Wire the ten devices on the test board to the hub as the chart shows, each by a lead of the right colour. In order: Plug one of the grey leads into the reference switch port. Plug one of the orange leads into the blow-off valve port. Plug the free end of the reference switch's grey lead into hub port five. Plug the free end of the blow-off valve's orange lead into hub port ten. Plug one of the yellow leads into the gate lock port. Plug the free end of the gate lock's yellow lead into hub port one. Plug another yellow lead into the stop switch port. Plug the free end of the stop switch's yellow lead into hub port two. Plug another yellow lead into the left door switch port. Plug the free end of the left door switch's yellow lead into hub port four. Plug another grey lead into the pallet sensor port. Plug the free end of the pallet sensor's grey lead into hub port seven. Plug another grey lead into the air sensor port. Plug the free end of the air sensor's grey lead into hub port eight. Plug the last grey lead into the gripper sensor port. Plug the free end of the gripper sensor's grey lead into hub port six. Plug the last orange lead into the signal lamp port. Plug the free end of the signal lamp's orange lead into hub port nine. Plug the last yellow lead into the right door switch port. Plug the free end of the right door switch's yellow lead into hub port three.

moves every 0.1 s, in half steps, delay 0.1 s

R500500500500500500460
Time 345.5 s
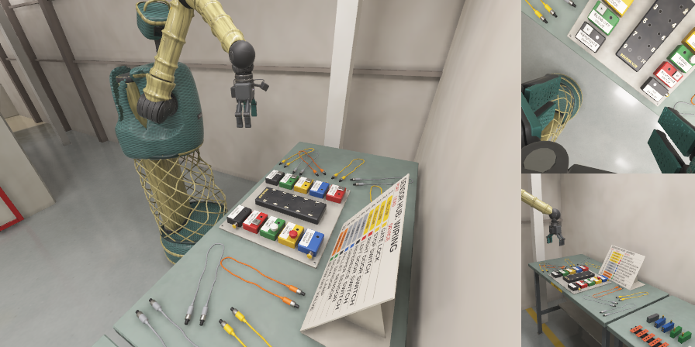C532 R484577474500600500484500401112e426467565

R517512511501492508460
R544530527501478518460e535518484
R569548540502468528461e553528477
R575556545500462534500e571542485
R575558549498458536500e571546485
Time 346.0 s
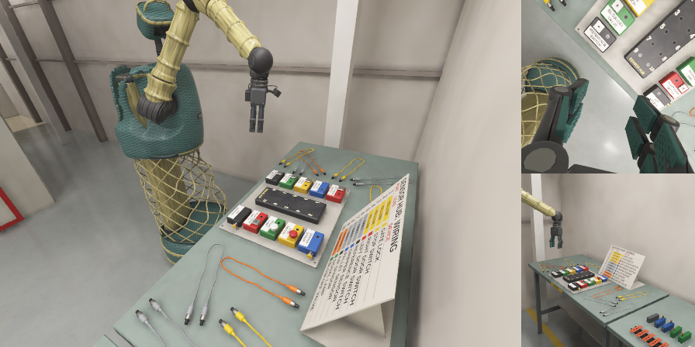C532 R497586481481598498506499400060e438473562

R571556552494458534500e563544480
R567556550492458535500e554540472
R565556550490458535496e559546482
R563560552486458533500e559552490
R560562554484458531500e558558504
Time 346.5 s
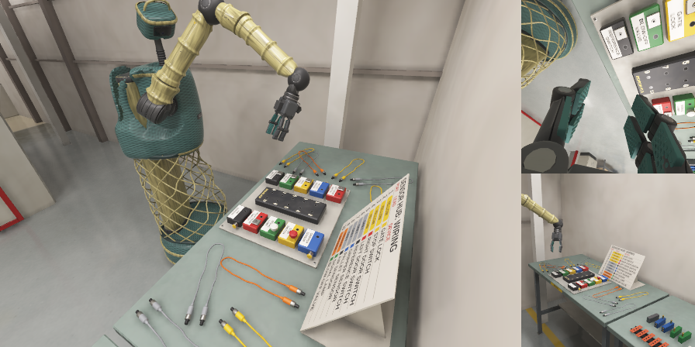C532 R515602494454586477544500410056e454486557

R556562555482458529500e557560506
R554562555480458527496e556560500
R552568553476458526500e554564499
R550572553473458524500e556570502
R546578553473458522500e556578504
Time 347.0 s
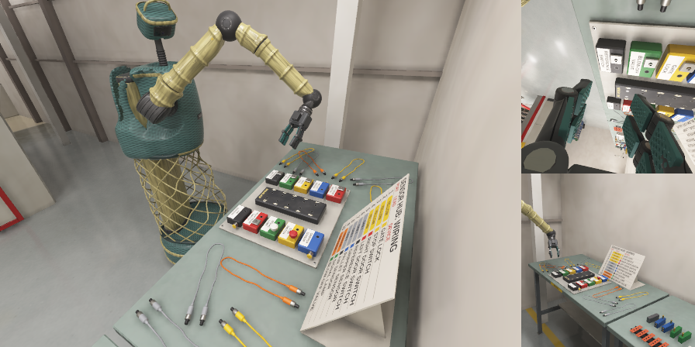C532 R530620509449564442575500434052e470504558

R541580551473460520500e554582503
R531580540477468516500e548578493
R520570527483476509497e539566489
R509548513490486505500e524542496
R502520506
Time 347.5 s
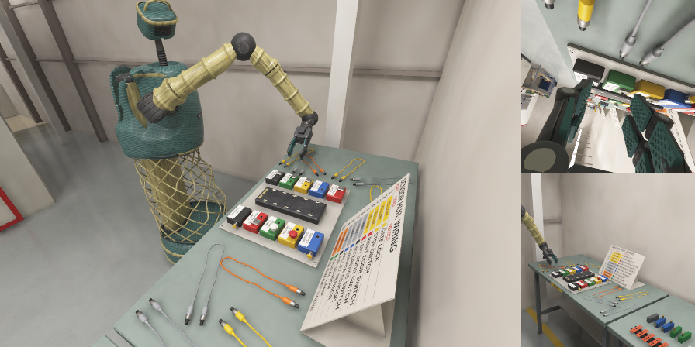C532 R538638518460546421589500455049e480520557

hold
hold
R498500498500500500500
hold
hold
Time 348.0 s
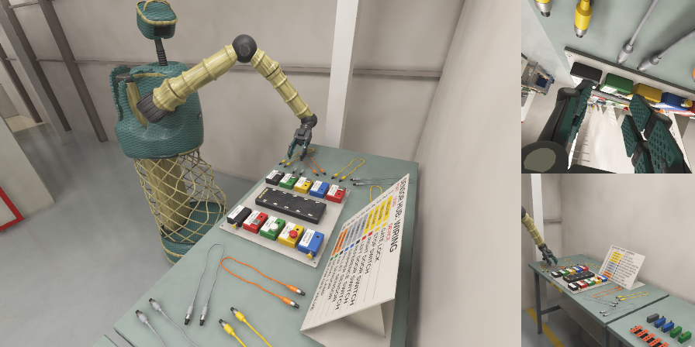C532 R538639518461546420590500456049e481522557

R500506500500500500478
R504534498498500500500
R506562498498502500500
R504566498498502500500
R502548498
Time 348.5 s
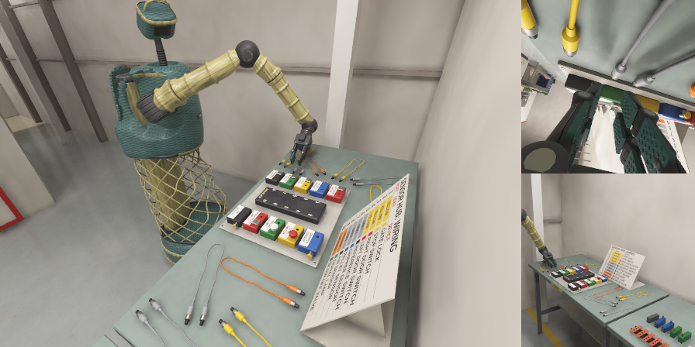C532 R539649518460545420589500455027e485531558

R498530500
R498518502
R500510502
hold
R500504500500500500490
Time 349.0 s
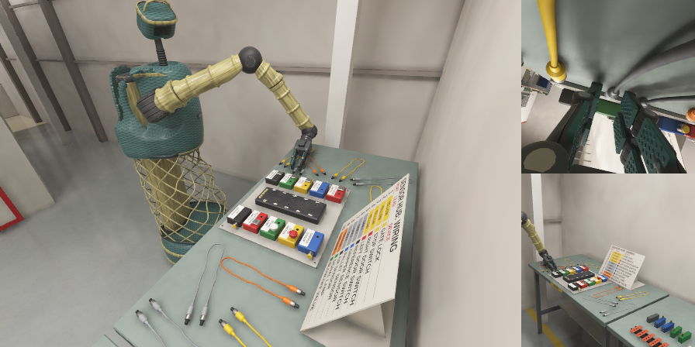C532 R539653518460544420589499455027e486534558

R500504500500500500490
R500504500500500500490
R500504500502500500483e499500492
Re499500490
hold
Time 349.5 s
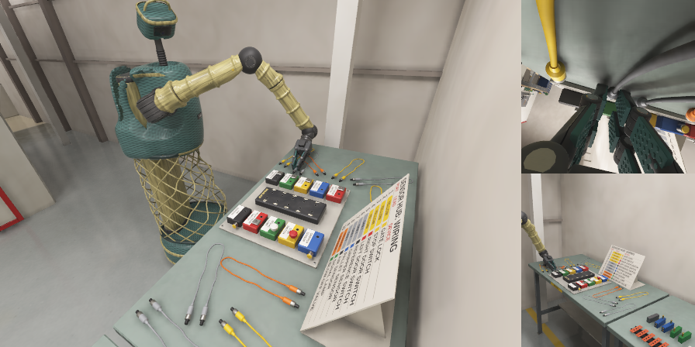C532 R539653518460544420589500455014e486535558

hold
hold
hold
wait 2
R500482498506502498500
R500460496514508493500
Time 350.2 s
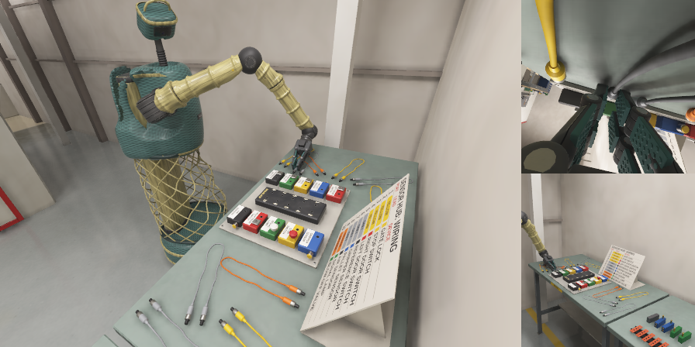C532 R539653518460544420589500455014e486535557

R497440488523514486500
R491438481533520480500
R486440473537524476500e451410389
R482442467538526473500e440412378
R476446465540526471500
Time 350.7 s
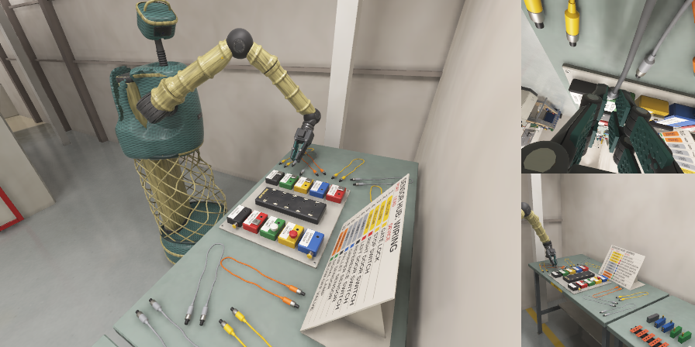C532 R536637512459572444580498439014e474511534

R470452464538526471500
R463458462536526470500
R461464458534526466500
R459468459532528464500
R455474459532526464500
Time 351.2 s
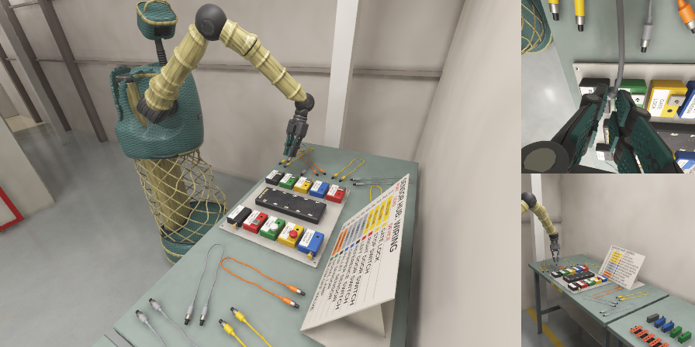C532 R527627501476595479562499422014e450493504

R453480459530526462500
R451486459527526460500
R449492459524526460500
R447502461521524459500
R450514463519524459500
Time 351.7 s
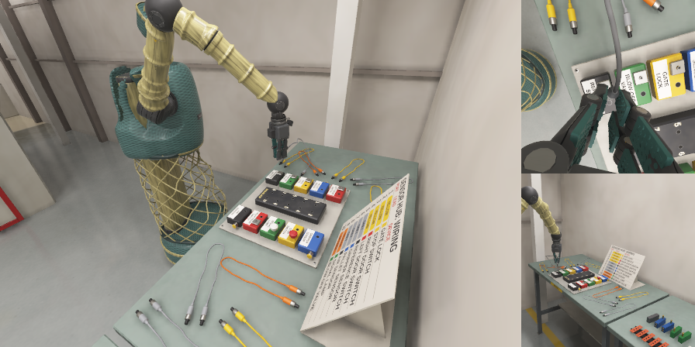C532 R515624491507600503544499410014e425486482

R454526467517524459500
R467538478516522463500
R481546487512518467500
R494542494505512482500
R500534500
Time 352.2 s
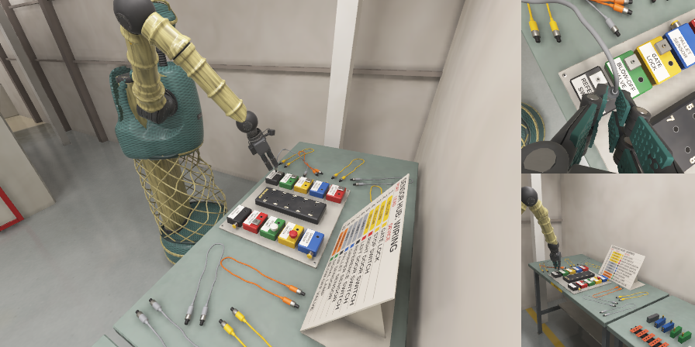C532 R506633485542590512526500403014e407487469

R500518502
hold
hold
hold
hold
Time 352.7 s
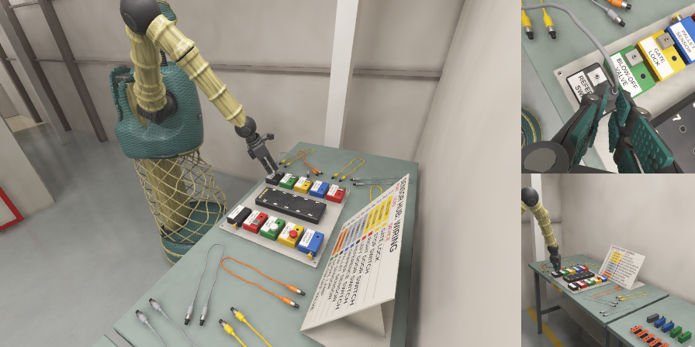C532 R506637484542590511525500403014e411488470

hold
R500498502
R502498502
hold
R500500502
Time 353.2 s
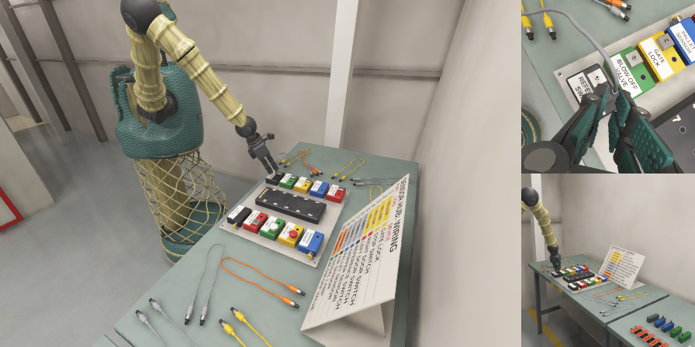C532 R506637485542590511525500403014e411488470

R498500502500500498500
hold
hold
R500502500
R500506498
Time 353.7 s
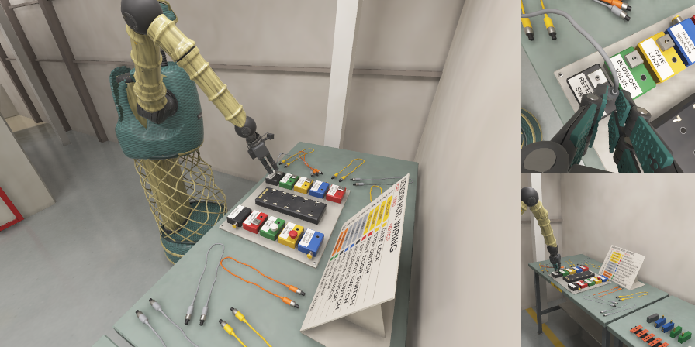C532 R506637485543590511525500403014e412487471

R500508498502500500500
R498510500
R498510500
R500508500500500498500
R500508502
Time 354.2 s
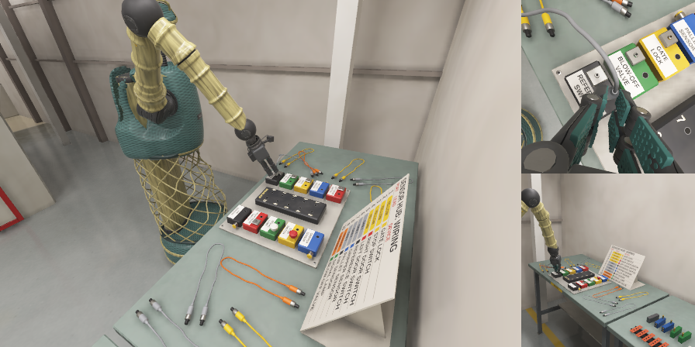C532 R506639484543589512525500403014e413489469

R498510502
R500512500
R500512500
R500514500
R500516500
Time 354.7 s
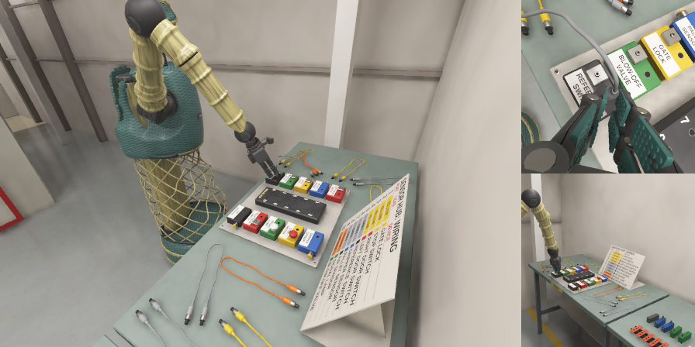C532 R506642484544589512525500403014e414490469

R500518500
R500522500
R500524500
R498522500
R498526500
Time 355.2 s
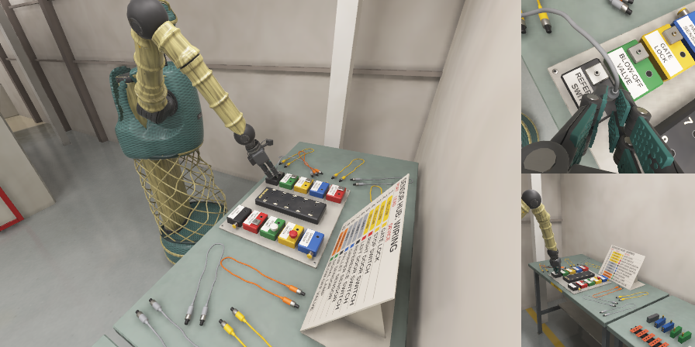C532 R506644484546588512525500403014e416491469

R500526502
R502500500500500502500
R502496500500500504500
hold
R500498502
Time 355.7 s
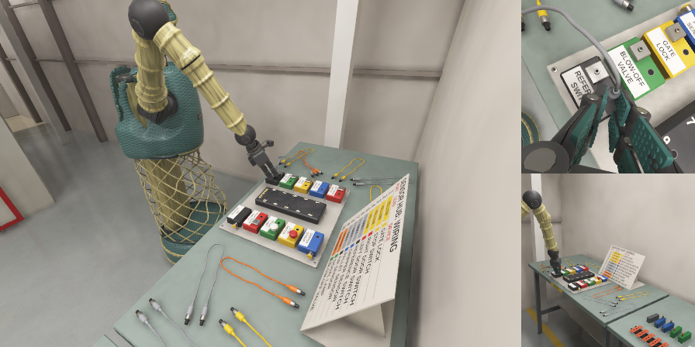C532 R506644484544589512525500403013e416492469

hold
hold
R500498502500500502511
hold
hold
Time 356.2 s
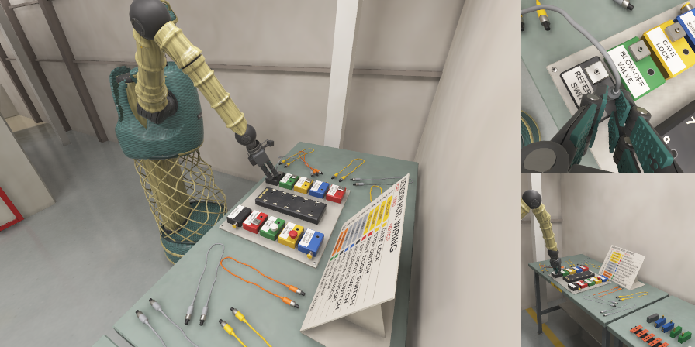C532 R506644484543589511525500403013e417491470

hold
hold
hold
hold
hold
R496492500
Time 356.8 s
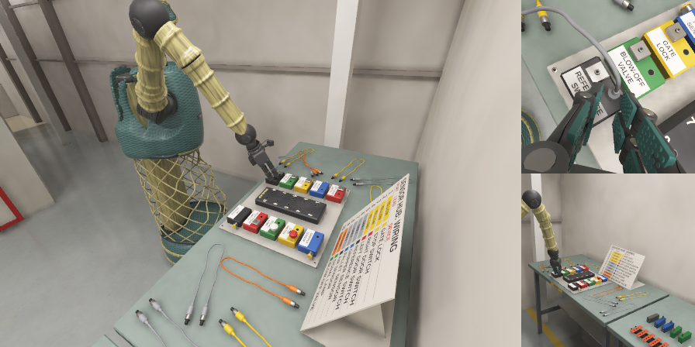C532 R506644484544589512525500403025e417491469

R486468497498496502500
R478442493497490508500
R484426493493476516500
R498424496490464527500
R518428501486458531500
